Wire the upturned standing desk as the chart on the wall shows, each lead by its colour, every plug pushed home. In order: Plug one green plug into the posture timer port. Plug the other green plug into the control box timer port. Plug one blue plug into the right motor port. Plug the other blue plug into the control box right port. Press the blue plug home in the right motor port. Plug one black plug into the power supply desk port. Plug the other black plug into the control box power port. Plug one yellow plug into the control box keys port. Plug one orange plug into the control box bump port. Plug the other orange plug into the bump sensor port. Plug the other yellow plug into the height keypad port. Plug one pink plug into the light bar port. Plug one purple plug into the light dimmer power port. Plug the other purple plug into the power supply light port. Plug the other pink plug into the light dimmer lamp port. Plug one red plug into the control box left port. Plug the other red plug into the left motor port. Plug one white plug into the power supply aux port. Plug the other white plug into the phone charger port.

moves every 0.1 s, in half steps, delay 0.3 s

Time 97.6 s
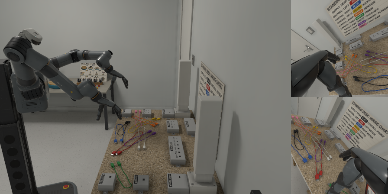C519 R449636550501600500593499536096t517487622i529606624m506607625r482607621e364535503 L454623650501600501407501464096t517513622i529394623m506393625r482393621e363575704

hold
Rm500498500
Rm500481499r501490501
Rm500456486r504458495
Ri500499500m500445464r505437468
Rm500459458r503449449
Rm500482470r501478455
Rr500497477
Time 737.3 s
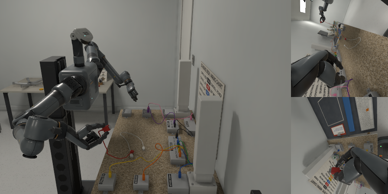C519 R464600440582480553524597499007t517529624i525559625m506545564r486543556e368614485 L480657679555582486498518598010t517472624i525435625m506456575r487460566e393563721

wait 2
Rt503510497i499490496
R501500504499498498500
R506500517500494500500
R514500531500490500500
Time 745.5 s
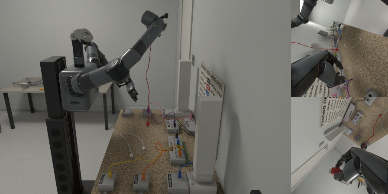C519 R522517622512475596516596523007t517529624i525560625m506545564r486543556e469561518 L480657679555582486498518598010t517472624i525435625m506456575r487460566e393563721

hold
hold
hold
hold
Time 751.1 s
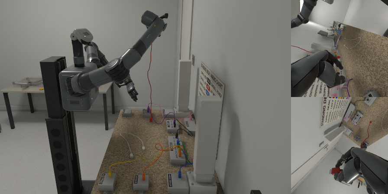C519 R522517622512475596516596523007t516529623i525559625m506545564r486543556e469561517 L480657679555582486498518598010t517472624i525435625m506456575r487460566e393563721

hold
hold
hold
Rt504510498
hold
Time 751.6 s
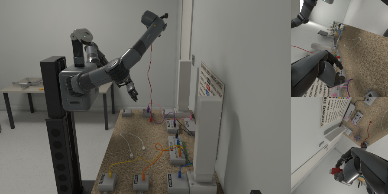C519 R522517622512475596516596523007t516529623i525559625m506545564r486543556e469561517 L480657679555582486498518598010t517472624i525435625m506456575r487460566e393563721

hold
hold
hold
hold
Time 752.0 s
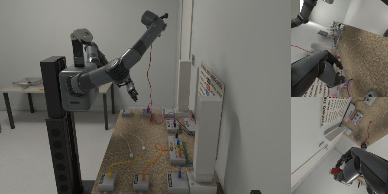C519 R522517622512475596516596523007t517529623i525559625m506545564r486543556e469561517 L480657679555582486498518598010t517472624i525435625m506456575r487460566e393563721

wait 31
Rt502510498
hold
hold
hold
hold
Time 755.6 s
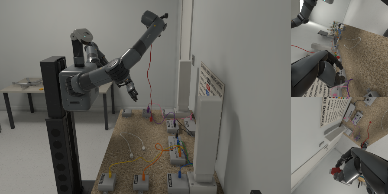C519 R522517622512475596516596523007t517528624i525559625m506545564r486543556e469561517 L480657679555582486498518598010t517472624i525435625m506456575r487460566e393563721

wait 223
L502498499500506500500t500506500i500495500
L506498498500514500500i500494500
L509500496498520501500
L513498495497526499500
L514498492497530499500t500501500
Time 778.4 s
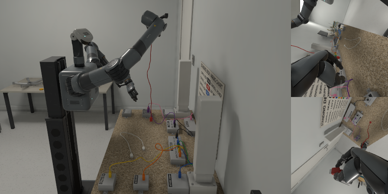C519 R522517622512475596516596523007t517528624i525559625m506545564r486543556e469561517 L480657679555582486499518598010t517472624i525435625m506456575r487460566e393563721

L515498490499534498500
L515500490499534498500
L517500489497534499500
L519500488497534499500
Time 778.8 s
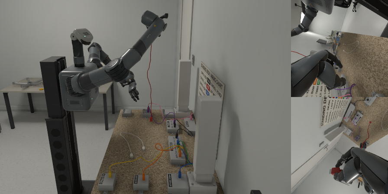C519 R522517622512475596516596523007t517528624i525559625m506545564r486543556e469561517 L483657678552582474518519597018t516477624i526429625m506456575r487460566e400566724

L520500486497536499500
L520502484497536499500
L521502481499534496500
L523502481499534496500
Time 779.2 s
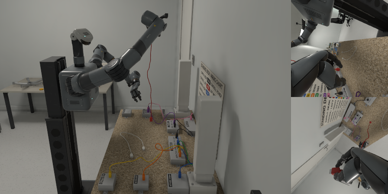C519 R522517622512475596516596523007t517528624i525559625m506545564r486543556e469561517 L486656675545580461542520588019t516478624i526429625m506456575r487460566e410571726

L524504478497534499500
L524506474497536499500
L525508471499536498500e570524486
L528510466499534498500
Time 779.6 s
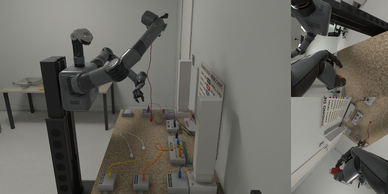C519 R522517622512475596516596523007t517528624i525559625m506545564r486543556e469561517 L490657672536579450562520576019t516478624i526429625m506456575r487460566e422576727

L530512461499532498500
L528516457499530498500
L530516454499528498500
L526518451499524498500
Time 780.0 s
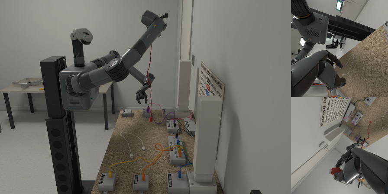C519 R522516623512475596516596523007t517528624i525559625m506545564r486543556e469561517 L496659666520578440582520554019t516478624i526429625m506456575r487460566e437582724

L524518450499518498500
L522518451499514498500
L520518452499512498500
L517518449499508498500
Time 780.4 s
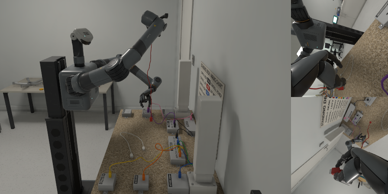C519 R522517622512475596516596523007t517528624i525559625m506545564r486543556e469561517 L502662656508577436591520535019t516478624i526429625m506456575r487460566e451589717

L514516447500506500500
L512516448500504500500e531510469
L511514446500504500500
L510512447
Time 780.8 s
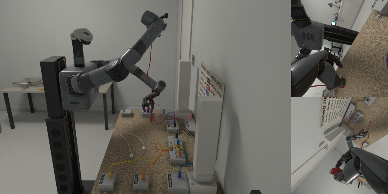C519 R522517622512475596516596523007t517528624i525559625m506545564r486543556e469561517 L506666645502576435594520526019t516478624i526429625m506456575r487460566e460594710

L508512450
L508508458
L503506464
L503504469499500498500
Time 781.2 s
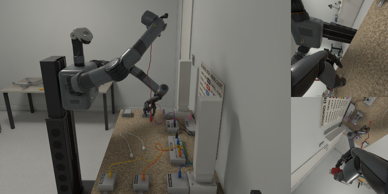C519 R522517622512475596516596523007t517528624i525559625m506545564r486543556e469560517 L508669635500576435595520523019t516478624i526429625m506456575r487460566e467597703

L503502473
L501500480
L501500487
Rt504510498
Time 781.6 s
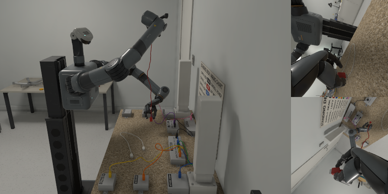C519 R522517622512475596516596523007t517528624i525559625m506545564r486543556e469560517 L509671627500576435595520524019t516478624i526429625m506456575r487460566e469599699

hold
hold
hold
hold
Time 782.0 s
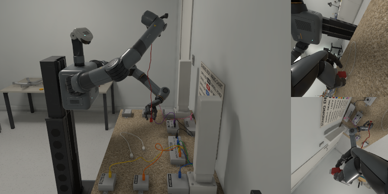C519 R522517622512475596516596523007t517528624i525559625m506545564r486543556e469560517 L510671623500576435595519523019t516478624i526429625m506456575r487460566e470600697

hold
hold
hold
Rt501511497
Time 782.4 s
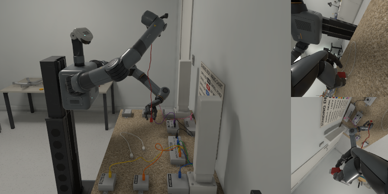C519 R522517622512475596516596523007t518528624i525559625m506545564r486543556e469560517 L510671623501576435595519524019t516478624i526429625m506456575r487460566e470600697

hold
hold
hold
hold
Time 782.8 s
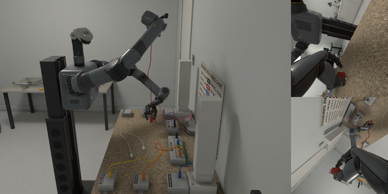C519 R522517622512475596516596523007t518528624i525559625m506545564r486543556e469560517 L510671623501576435595519524019t516478624i526429625m506456575r487460566e470600697

hold
hold
hold
hold
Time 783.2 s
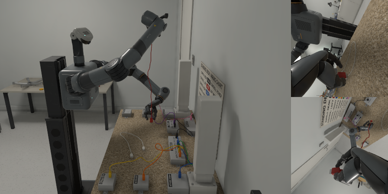C519 R522517622512475596516596523007t517529624i525559625m506545564r486543556e469560517 L510671623501576435595519524019t516478624i526429625m506456575r487460566e470600697

hold
hold
hold
hold
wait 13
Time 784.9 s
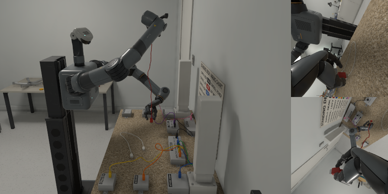C519 R522517622512475596516596523007t516529624i525559625m506545564r486543556e469560517 L510671623501576435595519524019t516478624i526429625m506456575r487460566e470600697

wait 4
Rt504510498
hold
hold
Rt500511497
hold
hold
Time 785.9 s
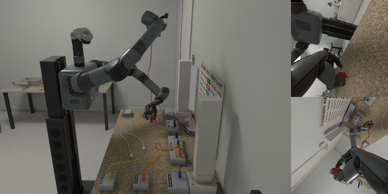C519 R522517622512475596516596523007t517528624i525559625m506545564r486543556e469560517 L510671623501576435595519524019t516478624i526429625m506456575r487460566e470600697

hold
hold
hold
hold
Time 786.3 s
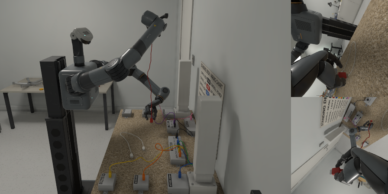C519 R522517622512475596516596523006t515529623i525559625m506545564r486543556e469560517 L510671623501576435595519524019t516478624i526429625m506456575r487460566e470600697

hold
hold
hold
hold
hold
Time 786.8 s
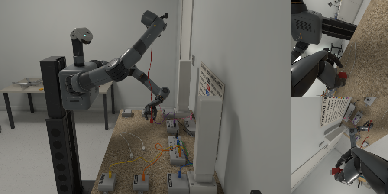C519 R522517622512475596516596523006t514529623i525559625m506545564r486543556e469560517 L510671623501576435595519524019t516478624i526429625m506456575r487460566e470600697

hold
hold
hold
hold
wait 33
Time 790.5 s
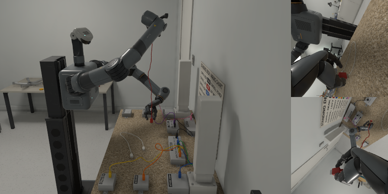C519 R522517622512475596516596523006t514529623i525559625m506545564r486543556e469560517 L510671623501576435595519524019t516478624i526429625m506456575r487460566e470600697

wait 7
Rt504510498
hold
hold
hold
L499500498497500499500
L499500498494500500500
L500500500492500501500
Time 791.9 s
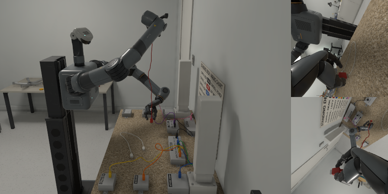C519 R522517622512475596516596523006t515529623i525559625m506545564r486543556e469560517 L510671623501576435595519524019t516478624i526429625m506456575r487460566e470600697

L501502502491500499500
L500504500491500499500
L502502499491500499500
L501502497491500499500
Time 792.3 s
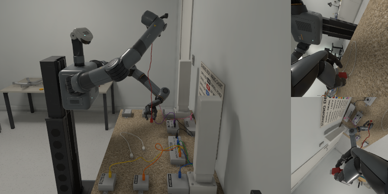C519 R522517622512475596516596523006t515529623i525559625m506545564r486543556e469560517 L510671622500574432595520523019t516478624i526429625m506456575r487460566e470601698

L500502500491500499500
L500502500491500499500
L500502500491500499500
L498502501491500499500
